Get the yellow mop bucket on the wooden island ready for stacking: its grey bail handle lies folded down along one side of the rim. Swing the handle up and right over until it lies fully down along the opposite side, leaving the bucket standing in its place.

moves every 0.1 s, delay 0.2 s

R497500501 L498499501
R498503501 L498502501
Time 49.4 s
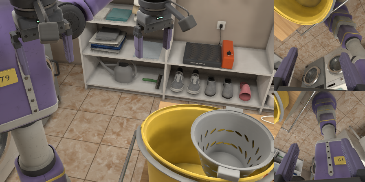C538 R462569358500600500415500447068e415547341 L511587400500600500415500447068e500551454

R498509500e504513500 L498509501e500507499
R498515500e504520501 L498516501e498513498
R498517501e503520502 L498517500e498515498
R497512501e502514501 L497512501e500512498
R497505501
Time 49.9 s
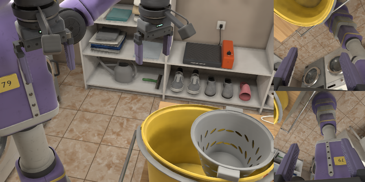C538 R463576358500600500415500447068e415554341 L511593400500600500415500447068e500556454

hold
hold
hold
hold
L499500501
L502502502499497500500
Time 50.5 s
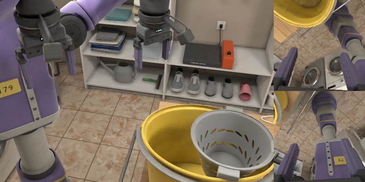C538 R462577358500600500415500447068e415555341 L511594400500600500415500447068e500557454

L506506503497493501500
L511510504496489503500
L516516505496485504500
L518523505496483505500
L518530503496481507500e509531501
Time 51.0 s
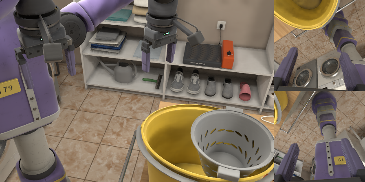C538 R462577358500600500415500447068e415555341 L517599402496600495425493434068e502564456

L516537499497480508500e511536496
L513544493500482508500e513539490
L508549486503484508500e513541483
L503550479505486506500e513542474
L498549472507489503500e512533466
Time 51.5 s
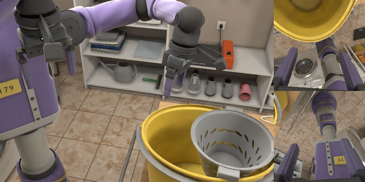C538 R462577358500600500415500447068e415555341 L526621399483598489454482413068e507583453

L494544466510493499500e510527459
L493536463511496495500e508520453
L494528462511498490500e505512451
L497519463511500485500e502503450
L501510466510502482500e499497452
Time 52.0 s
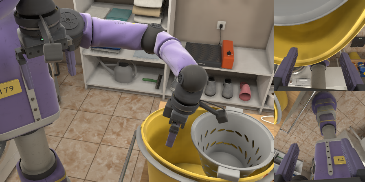C538 R462577358500600500415500447068e415555341 L525644380487599505465501406068e512596431

L505502470508502479500e497492456
L507495473506502478500e495489462
L509489477504502479500e494488467
L509487481503502482500e493488473
L507487486502501485500e493492479
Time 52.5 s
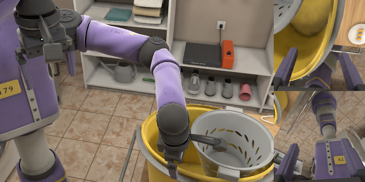C538 R462577358500600500415500447068e415555341 L528645363524595520468528409068e510592410

L505490491501501489500e495494486
L501495496500501495500
hold
hold
hold
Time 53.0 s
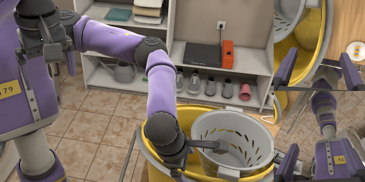C538 R462577358500600500415500447068e415555341 L531641359539589522471534411068e509589404

hold
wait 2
L497498502
L496498502
hold
hold
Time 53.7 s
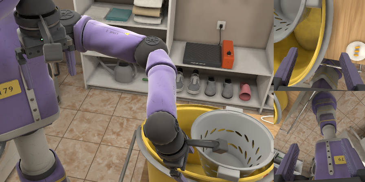C538 R462577358500600500415500447068e415555341 L531641359539589522471534411068e509589405

hold
L498510504502500499488
L499522507503501498500
L501527509505501498500
L501528511506500498500
L501525512507500497500
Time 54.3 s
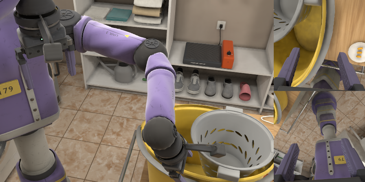C538 R462577358500600500415500447068e415555341 L531647361541588524471538412056e508593404

L501520512508500497500
L501513510506500498500
L500505507503500499500
L499496504502500499500
L498489503502500499500
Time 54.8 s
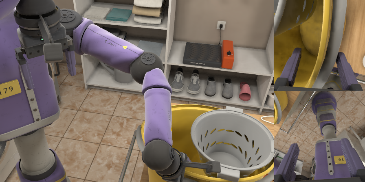C538 R462577358500600500415500447068e415555341 L533659366544583535473550417056e506598402

L498480502502500499500
L498473501502500499500
L498470501504500499500e500485495
L498470501505500498500
L499473503506500498500
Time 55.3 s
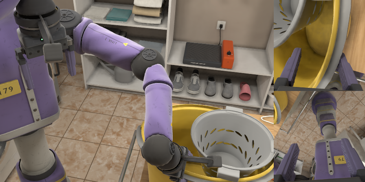C538 R462577358500600500415500447068e415555341 L533650367545580538474553420056e507593402

L499478506506500498500
L500481508505500498500
L501483509503499499500
L500489507502499499500
hold
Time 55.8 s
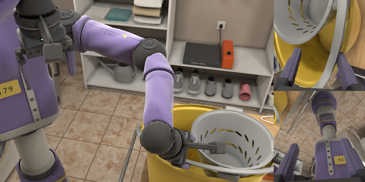C538 R462577358500600500415500447068e415555341 L534637369548575546475562425056e508588403

hold
hold
L499496504498501501460
L501493508495501502460
L502491511492500502460
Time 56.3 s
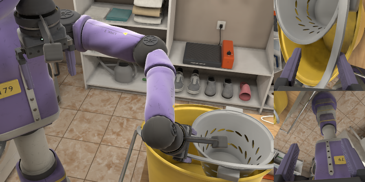C538 R462577358500600500415500447068e415555341 L535635370548575546475562425056e509587404

L503491513490500502467
L504491515488501503500
L505491516486501503500
L505490517485500503500
L505491518485500503500
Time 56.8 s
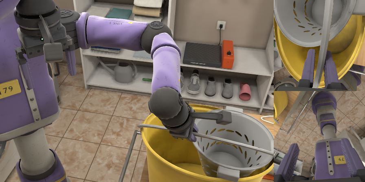C538 R462577359500600500415500447068e415555341 L538630377544585528471543415013e513584420

L505491519484500503500
L504491519484500504500
L504492520484500504500
L505494520484500503500
L505496520484500503500
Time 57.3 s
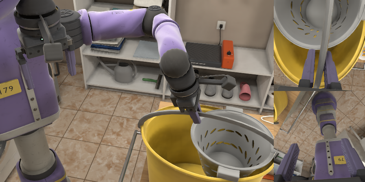C538 R462577358500600500415500447068e415555341 L541626387538592500469513406013e511583443

L505498520484500503500
L505500520484500503500
L505502521484500503500
L505503521484500503500
Re502501501 L505504520484499503500e483506521
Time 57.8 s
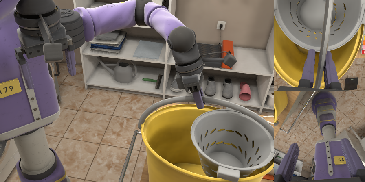C538 R462577358500600500415500447068e415555341 L545626399532590471469482407013e502584462

L504506520484499504500
L503507519484499504500
L503507519484499503500
L503508519484499503500
L503510518484499503500
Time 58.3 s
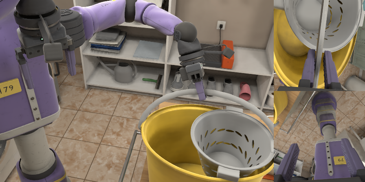C538 R462577358500600500415500447068e415555341 L548629409527579445473451417013e492588472

L502510516486499503500
L501508512490499502500
L500506508493499501500
L499503504
hold
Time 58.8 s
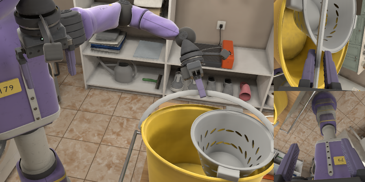C538 R462577358500600500415500447068e415555341 L551635417525565428477432430013e488594475

hold
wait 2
L497499503500501500540
L498499505500501500540
L499502506501500500540
L499507506502500500500
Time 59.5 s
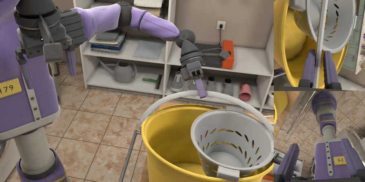C538 R462577358500600500415500447068e415555341 L551635418524565428477432431023e488594475

L499512506502500500500
L500514506502500499500
L500517506502500499500
L499519506503500499500
L499520504504500499500
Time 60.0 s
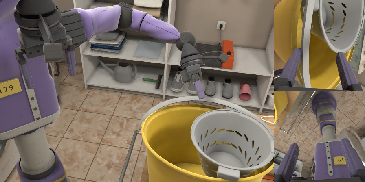C538 R462577358500600500415500447068e415555341 L551641421524567430476434428056e488596474

L499521503504500499500
L498520501504500498500
L497516500504499498500
L497509500
L497502500501500500500
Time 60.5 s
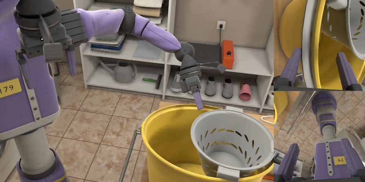C538 R462577358500600500415500447068e415555341 L552653422526571435475440424056e490598472

hold
hold
L500496505502500499512
L502492509504500498500
L502484511506500498500
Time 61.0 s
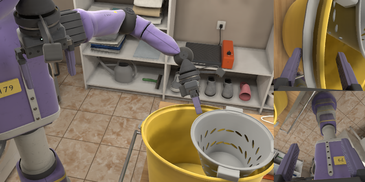C538 R462577358500600500415500447068e415555341 L552655423527572436475442423056e491598472

L501475512508500497500
L500465510512500496500
L500458505515500495500e499478504
L499455500513500495500e500484502
L498455497510499496500e502489500
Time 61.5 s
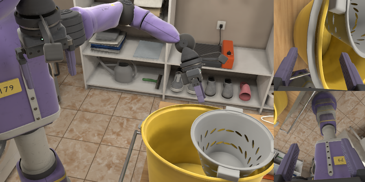C538 R462577358500600500415500447068e415555341 L554642428531581450472457414068e489588475

L497460494507500498500
L496468493504500499500
L497482496502500499500
hold
hold
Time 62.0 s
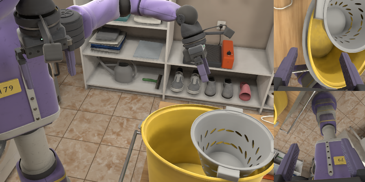C538 R462577358500600500415500447068e415555341 L553622426535586462470472409068e489584475

hold
hold
L498498499
hold
L498499499
hold
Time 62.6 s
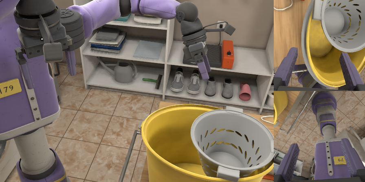C538 R462577358500600500415500447068e415555341 L553621426535586463470472409068e489584475

hold
hold
hold
hold
hold
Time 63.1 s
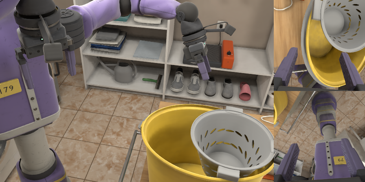C538 R462577358500600500415500447068e415555341 L553621426535586463470472409068e489584475

hold
hold
hold
hold
hold
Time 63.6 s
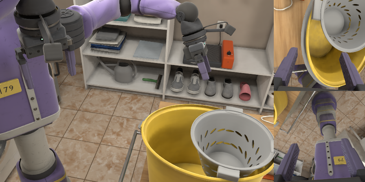C538 R462577358500600500415500447068e415555341 L553621426535586463470472409068e489584475

done
